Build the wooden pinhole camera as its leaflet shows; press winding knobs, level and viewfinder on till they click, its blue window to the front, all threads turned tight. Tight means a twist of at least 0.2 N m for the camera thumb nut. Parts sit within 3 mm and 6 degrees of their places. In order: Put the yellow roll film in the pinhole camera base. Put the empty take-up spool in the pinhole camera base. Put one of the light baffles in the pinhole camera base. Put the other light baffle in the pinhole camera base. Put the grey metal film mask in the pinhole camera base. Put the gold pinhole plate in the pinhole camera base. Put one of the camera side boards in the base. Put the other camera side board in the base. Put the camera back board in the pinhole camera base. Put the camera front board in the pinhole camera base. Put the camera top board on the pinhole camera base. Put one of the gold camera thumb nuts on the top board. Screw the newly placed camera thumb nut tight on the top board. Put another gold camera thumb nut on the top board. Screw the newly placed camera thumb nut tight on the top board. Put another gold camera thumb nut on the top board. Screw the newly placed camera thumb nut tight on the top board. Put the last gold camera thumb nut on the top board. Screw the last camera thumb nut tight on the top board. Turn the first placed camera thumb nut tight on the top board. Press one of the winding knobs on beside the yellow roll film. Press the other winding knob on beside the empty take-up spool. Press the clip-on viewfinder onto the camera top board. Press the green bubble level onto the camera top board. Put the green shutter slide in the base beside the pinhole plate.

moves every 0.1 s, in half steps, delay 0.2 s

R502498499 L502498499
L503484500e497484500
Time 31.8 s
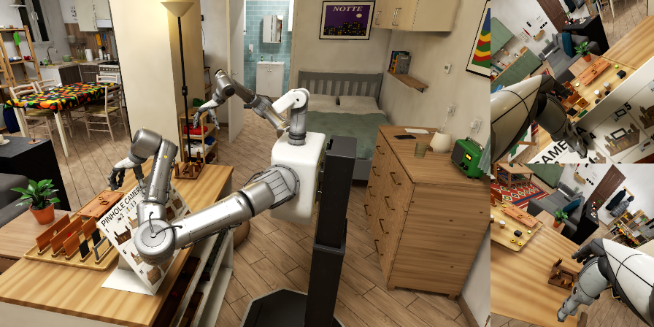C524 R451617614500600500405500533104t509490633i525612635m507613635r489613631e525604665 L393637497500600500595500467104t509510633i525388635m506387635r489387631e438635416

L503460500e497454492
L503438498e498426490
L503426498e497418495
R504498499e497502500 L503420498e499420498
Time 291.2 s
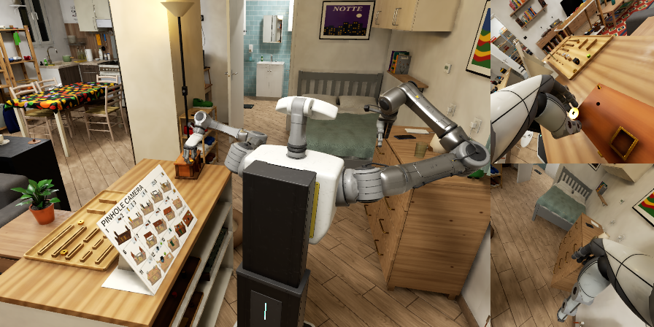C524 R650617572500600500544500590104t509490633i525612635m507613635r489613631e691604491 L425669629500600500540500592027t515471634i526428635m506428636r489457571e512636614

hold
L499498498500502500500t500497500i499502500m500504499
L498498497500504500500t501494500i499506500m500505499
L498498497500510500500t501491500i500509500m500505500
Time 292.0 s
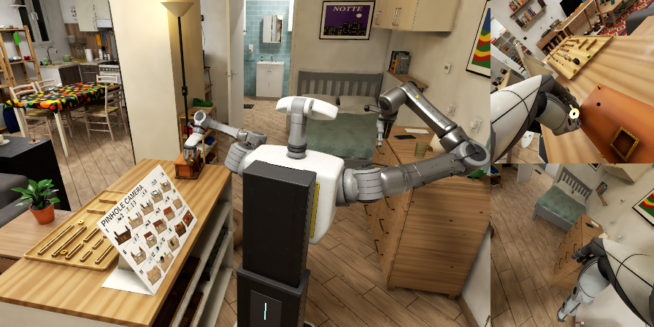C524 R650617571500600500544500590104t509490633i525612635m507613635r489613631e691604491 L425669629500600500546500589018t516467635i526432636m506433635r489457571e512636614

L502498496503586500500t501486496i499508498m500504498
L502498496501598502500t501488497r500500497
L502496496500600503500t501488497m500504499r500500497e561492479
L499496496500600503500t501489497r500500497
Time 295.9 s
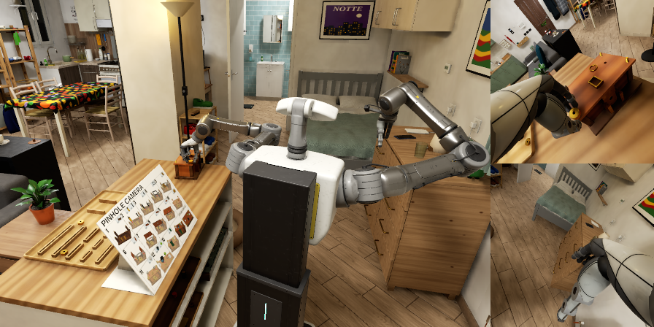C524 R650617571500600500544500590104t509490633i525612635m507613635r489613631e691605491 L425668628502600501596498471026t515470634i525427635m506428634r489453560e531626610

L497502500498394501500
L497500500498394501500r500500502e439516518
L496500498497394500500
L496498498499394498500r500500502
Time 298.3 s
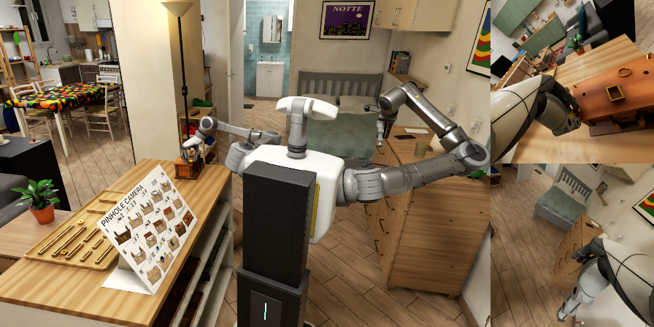C524 R650617571500600500544500590104t509490633i525612635m507613635r489613631e691604491 L425669628501600500599499514016t516465634i526432636m506435635r489456565e531633609

L499498498501586502500t500489497r500499498
L500498497502586499500t500489497
L498498497502590499500t500489497r500499499
L498498497502592499500t500489497
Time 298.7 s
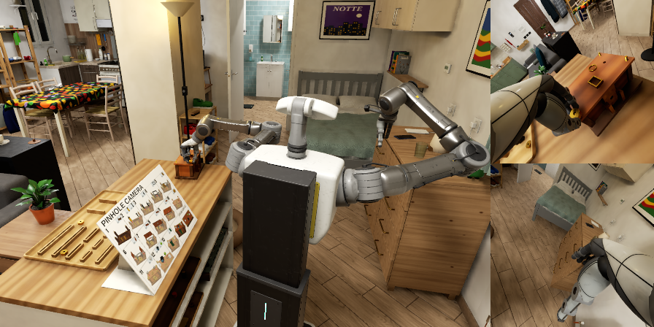C524 R650617571500600500544500590104t509490633i525612635m507613635r489613631e691604491 L425669628500600500589500454016t516465634i526432636m507435635r489455561e529621611

L498498497502594499500t500489496
L498498497502594499500t500489496
L498498497500594497500t500489496
L498498497500572497500t500489497m500504498
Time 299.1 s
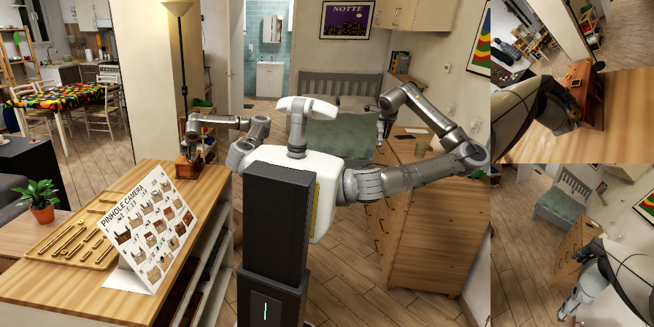C524 R650617572500600500544500590104t509490633i525612635m507613635r489613631e691604491 L425669628499600500544500410016t516465634i526432636m507435635r489454560e515616615

L499496496502538496500t500489497
Lt500489497
Lt500489497
Lt500489497
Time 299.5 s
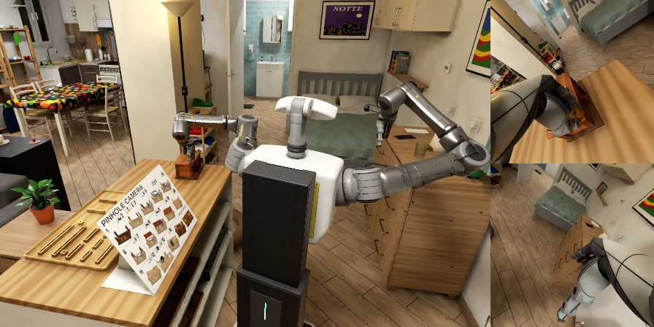C524 R650617572500600500544500590104t509490633i525612635m507613635r489613631e691604491 L424669628500600500496500400016t516466634i526432636m507435635r489454560e501616617

Lt500489497
Lt500492498i499506498m500503499
L502498496500498500500t500497499i500502499m500501499
L504498495500494500500t500501500i499500500m500499500
L505498497500488500500i500499500
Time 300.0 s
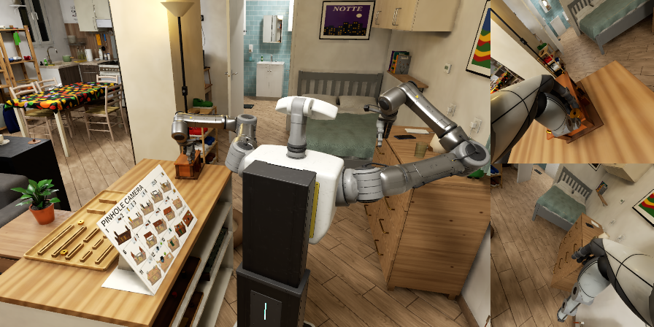C524 R650617572500600500544500590104t509490633i525612635m507613635r489613631e691604491 L424669628501600501496501400016t516465634i526432636m507434635r489454560e500616617

L505498497500476500500t500501500
L505498497500448500500t500501500i500499500m500499500e559496493
L505498497497420500500t499503500i500497500m500498500
L506498498497404500500t499504500i500497500m500497499
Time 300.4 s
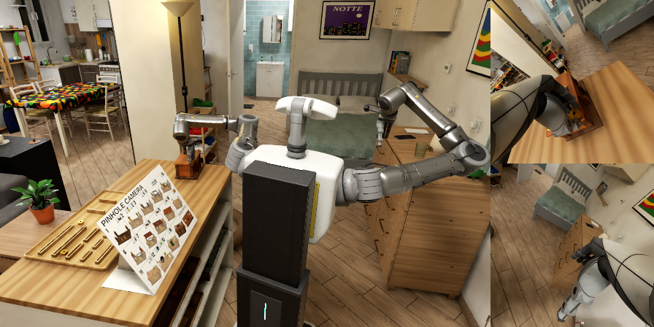C524 R649617572500600500544500590104t509490633i525612635m507613635r489613631e691604491 L425669628501600501505501400020t516467634i526430636m507432635r489454560e503616617

L504498499498402501500t500502500
Re500502503 L502498499500402503500e597522471
L500498500500404503500t500499500m500501500
L500498500500408503500m500501500
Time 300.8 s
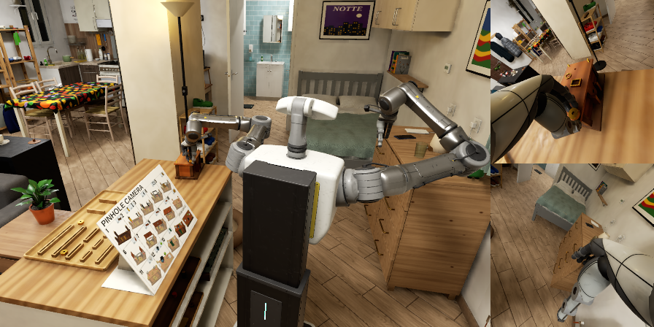C524 R650617572500600500544500590104t509490633i525612635m507613635r489613631e691604491 L426669628502600500561499421027t515470634i526427636m507428635r489454560e520617614

L501498502498412504500m500502500
L500498503497412502500
L500500503498410501500
L498500501498406501500
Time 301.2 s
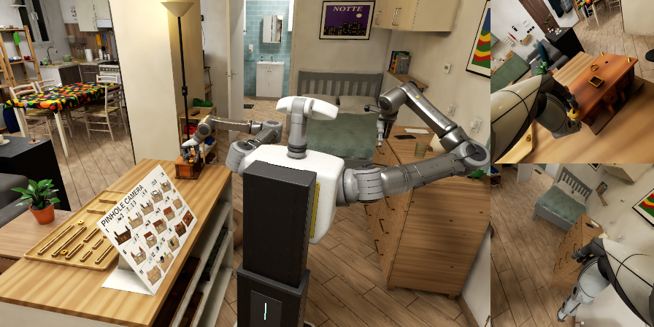C524 R650617571500600500544500590104t509490633i525612635m507613635r489613631e691604491 L426669628502600501597498474026t515470634i526427636m507429635r489454560e532622609

L497500500498404501500
L496500501498402501500
L496500501498402501500
L497500500499402498500m500499500r500501503e422494525
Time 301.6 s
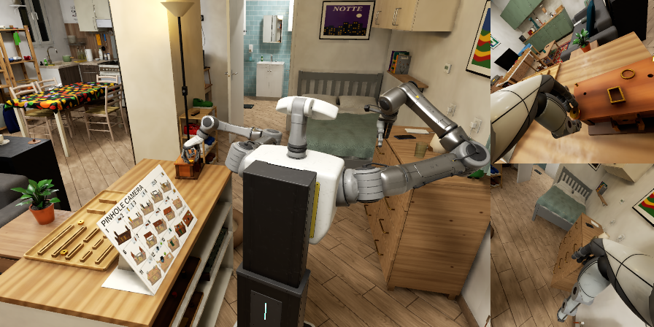C524 R650617571500600500544500590104t509490633i525612635m507613635r489613631e691604491 L426669628501600501592499538026t515470634i526427636m507429635r489454560e529633609

L496498498499408498500m500498500r500501504
L496496498499440498500t500501500r500501506
L499498498499476498500r500501506
Lr500501505
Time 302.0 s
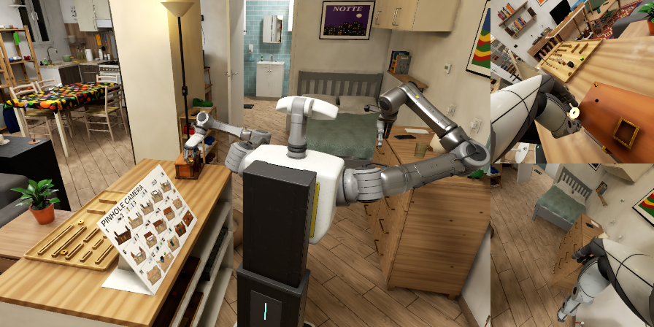C524 R650617572500600500544500590104t509490633i525612635m507613635r489613631e691604491 L426669629500600501548500588026t515470634i526427636m507429635r489455563e515633614

Li500501499r500501504
Lr500501503
hold
L496500498
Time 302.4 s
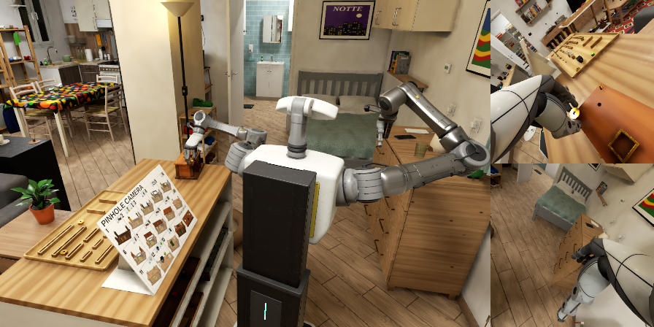C524 R650617572500600500544500590104t509490633i525612635m507613635r489613631e691604491 L426669629500600500538500592027t515470634i526427636m507428635r489456569e512633615

hold
L499500498
hold
hold
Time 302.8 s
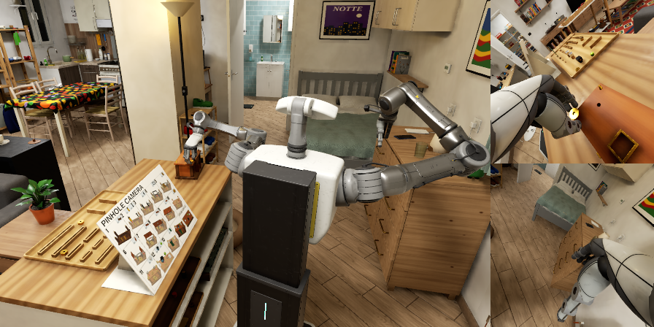C524 R650617572500600500544500590104t509490633i525612635m507613635r489613631e691604491 L425669629500600500538500592026t515470634i526428635m507428635r489457571e512633615

hold
L499498498502502499500t500498500i500502500m500503500
L499498498502504499500t501495500i500505500m500506500
L499498496500508500500t501492500i500509500m500509500
L500498497500514500500t500501500i500499500m500500499e517502496
L500500497500526500500t500497499i499498500m500500499r500500499
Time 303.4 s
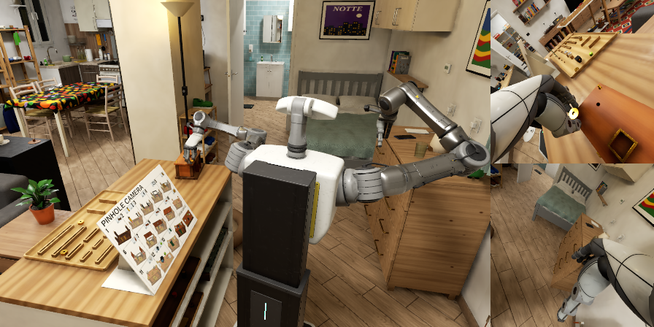C524 R650617572500600500544500590104t509490633i525612635m507613635r489613631e691604491 L425669629501600500540499592020t516467634i526431635m507431636r489457571e512633615

L502500499500540500500t500492497i499500499m499502498r500500497
L500498497501562502500t501490497i499504499m499505498e555512484
L499498496501582502500t500491497r500500497
L501496494501592502500t500491498i500505499m500506499r500500497e572498477
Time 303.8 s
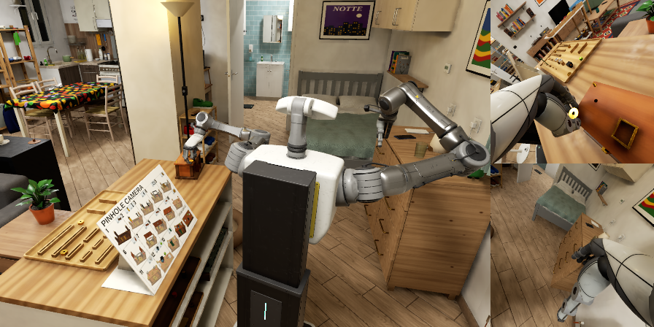C524 R650617572500600500544500590104t509490633i525612635m507613635r489613631e691604491 L425669629501600500559499581019t516466633i525431635m507431635r489457569e516634614

L501496494501592502500t500491498r500500497
L499498496501592502500t500490498r500500497
L499498496501592502500t500490498i499506499m500506498r500499497
L497498495501590502500t500489497r500499497
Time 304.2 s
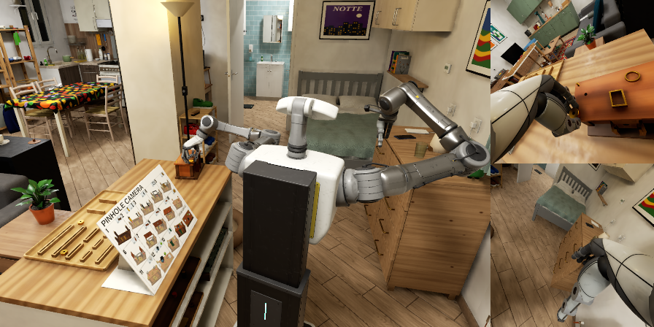C524 R650617571500600500544500590104t509490633i525612635m507613635r489613631e691604491 L426669629501600500596498530017t516466633i526432635m506433635r489457565e529633610

L497498495501586502500t500489497i499506498r500499497
L497498495501584502500t500489497r500499498
L498498497501584502500t500489497
L496498498502588499500t500489497r499498499
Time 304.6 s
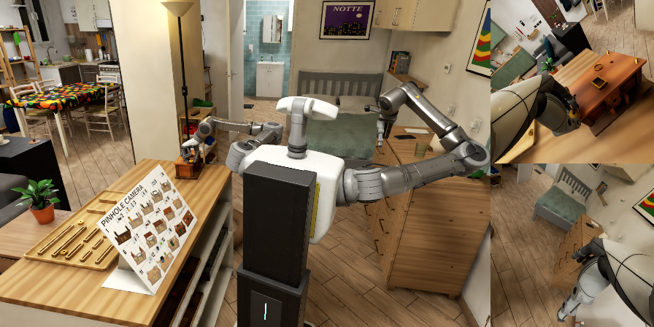C524 R650617571500600500544500590104t509490633i525612635m507613635r489613631e691604491 L425669628501600500595499468017t516465634i526432635m506433635r489455561e532623610

L496498498502592499500t500490497
L496498498503594498500t500490497e414470523
L496498498503594498500t500490497
L496498498503594498500t500490497
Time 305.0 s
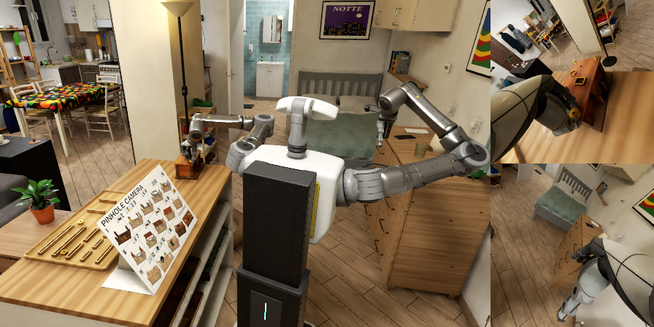C524 R650617571500600500544500590104t509490633i525612635m507613635r489613631e691605491 L425669628500600499558500419016t516465634i526432635m506433635r489453560e522614613

L496498498502588499500t500489497e410496511
L496496498502556499500t499490497
L498496497502524496500t499490497
Lt499490497i499507498
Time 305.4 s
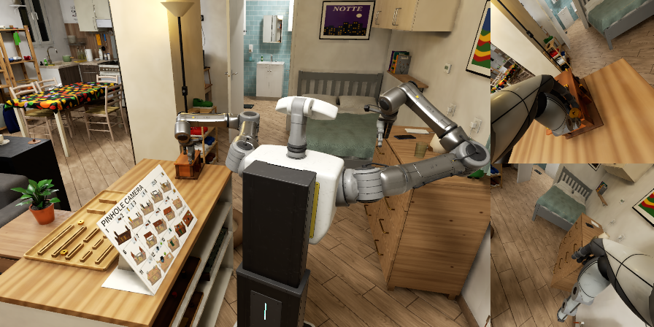C524 R650617572500600500544500590104t509490633i525612635m507613635r489613631e691604491 L425669628499600500500500400016t516465634i526432635m506434635r488453560e504612617

Lt499490497
L499496498t499490497
Lt499490497
L500498497500498500500t500495498i499503499m500502499
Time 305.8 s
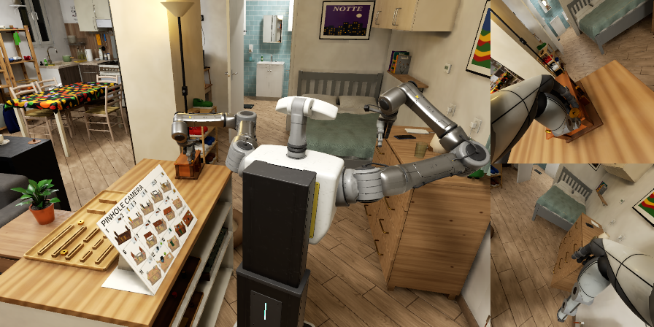C524 R650617572500600500544500590104t509490633i525612635m507613635r489613631e691604491 L424669628500600500495500400016t516465634i526432635m506434635r488453560e500611617

L502498499500496500500t500499500i500499500m500499500
L503498498500492500500t500501500
L503498498500484500500i500499500m500499500
L503498498500462500500i500499500m500499500
L504498499500432500500t500501500i500499500m500499500
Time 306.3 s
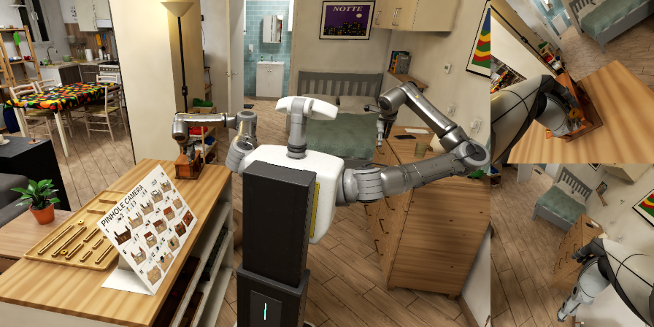C524 R650617572500600500544500590104t509490633i525612635m507613635r489613631e691604491 L425669628501600500498500400019t516467634i526430635m506433635r488453560e501611617

L503498498500410500500t500502500i500498500m500498500e599506485
L503498498498402501500i500499500m500498500
L503498498498402501500
L502498499498404501500
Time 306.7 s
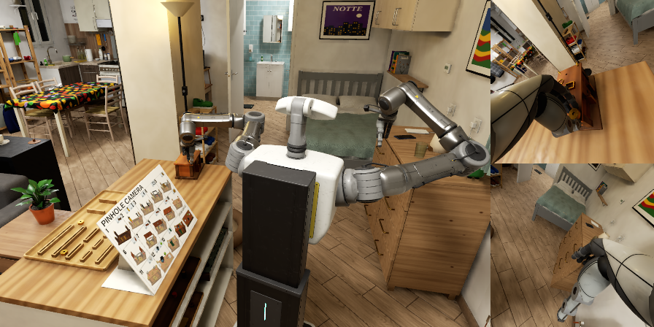C524 R650617572500600500544500590104t509490633i525612635m507613635r489613631e691604491 L425669628501600501539500408022t515468634i526429635m506431635r488453560e512612616

L500498500500408503500r500501501
L498498501498412504500
L500500503497414502500
L500500503497414502500
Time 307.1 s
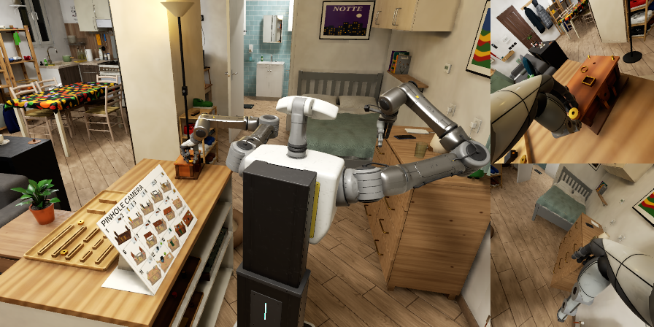C524 R650617572500600500544500590104t509490633i525612635m507613635r489613631e691604491 L425669628502600501588499453024t515469634i526428635m506429635r488453560e529616611

L498502501498410501500m500499500r500500502
L497502500498404501500t500501500r500501503
L497500500498400501500
L497500500497400500500
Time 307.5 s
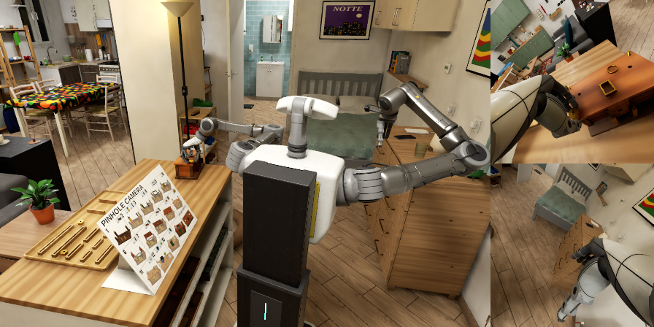C524 R650617571500600500544500590104t509490633i525612635m507613635r489613631e691604491 L426669629501600501599499512025t515469634i526428635m506429635r488454562e532627609

L497500500497400500500e427504524
L496500498499402498500
L496498498499422498500
L498496497499458498500
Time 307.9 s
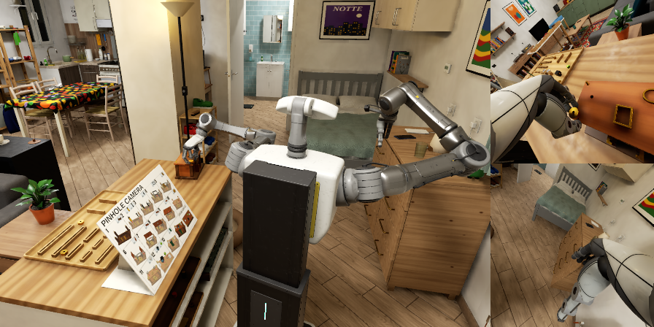C524 R650617572500600500544500590104t509490633i525612635m507613635r489613631e691604491 L426669629500600501568499573026t515470634i526428635m506428635r489455564e521633612

Lr501501503
L500498497
Lt500501500i500499500r500501504
Lt500498500i500503500m500504500r500501505
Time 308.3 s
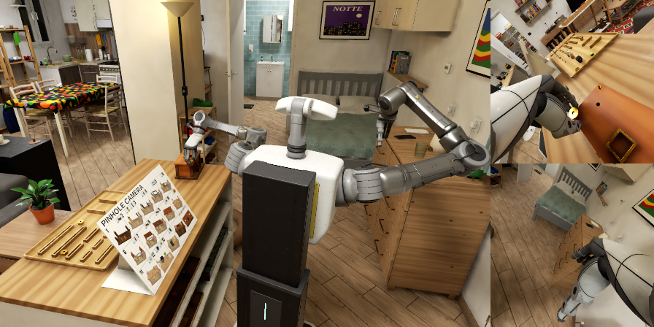C524 R649617572500600500544500590104t509490633i525612635m507613635r489613631e691605491 L425669629500600500538500592026t515470634i526428635m506428635r489456565e512631615

L498498497500502500500t501494500i500506500m500507500r500500504
L499498496500506500500t501491500i500510500m500505500
L499498496500512500500t500497500i499500500m500499499
L500498497500520500500i499501500m500502499e521500495
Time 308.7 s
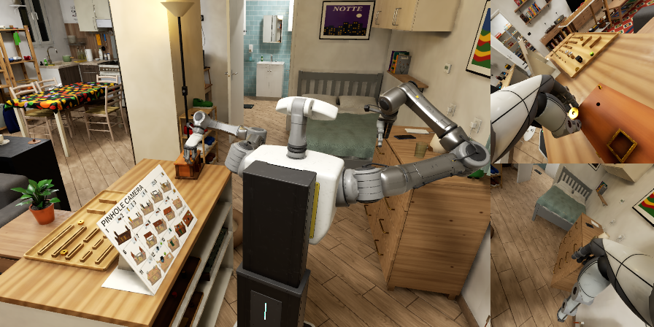C524 R650617572500600500544500590104t509490633i525612635m507613635r489613631e691605491 L425669629500600500539500592021t516468634i526431635m506431636r489457571e512631615

L500500497500532500500t500494498i499503498m500505498r500500498
L502498496500552500500t501492497i500505498m500507498r500500497
L501498494500576500500t500491497i499506498r500500497e562510481
L502498496501592502500t501489497m500506498r500500497
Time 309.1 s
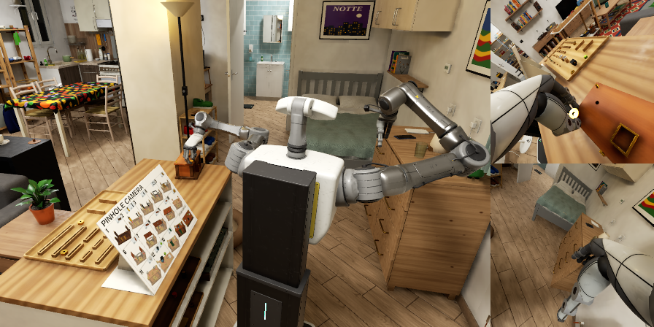C524 R650617572500600500544500590104t509490633i525612635m507613635r489613631e691604491 L425669629501600500551500586018t516466634i525432636m506432635r489456571e516631614

L502498496501600502500t501489497r500500497
L501498494501600502500t501489497r500500497e556468483
L499498496501598502500t500489497r500499497
L499498496501594502500t500489497r500499497
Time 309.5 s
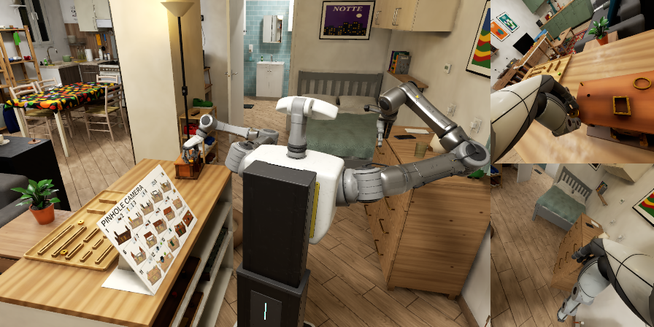C524 R650617572500600500544500590104t509490633i525612635m507613635r489613631e691604491 L425669629501600500591499542017t516466634i525433635m506432635r489456567e528632610

L498498494501590502500t500489497r500499497
L498498494501588502500t500490497r500499497
L498498494501586502500t500490497
L497498495502590499500t500490497i499506498r500499499
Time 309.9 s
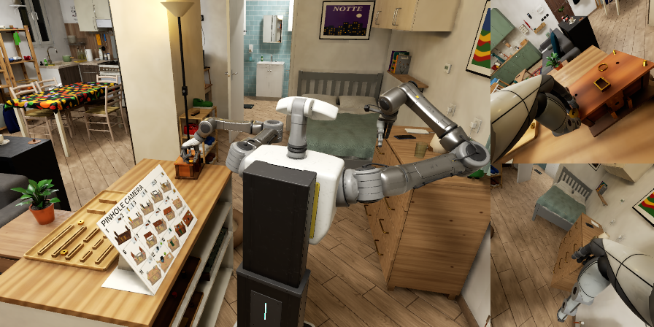C524 R650617571500600500544500590104t509490633i525612635m507613635r489613631e691605491 L425669628501600500597499477017t516465634i525433635m506432635r489455563e532618610

L497498495502596499500t500490497
L495498496502600499500t500490497m500507498
L495498496502600499500t500490497
L496498498502600499500t500490497
